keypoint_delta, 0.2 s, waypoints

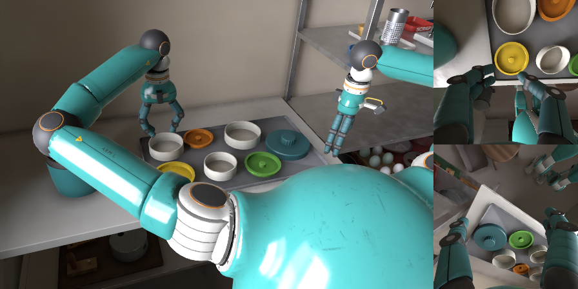R 356 548 772, 0 100 0, -57 0 -82, 126, tips 0 -75 146, 12 74 147, -12 74 147. L -138 538 781, 0 100 -1, 98 0 21, 38, tips 0 29 146, 12 -25 147, -12 -25 147. Base. Camera 1534, 1 60 80, 100 -2 0

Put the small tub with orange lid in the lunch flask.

R528500501490500506511500492 L518517540495500500504500502t500498500i500500500m500500500
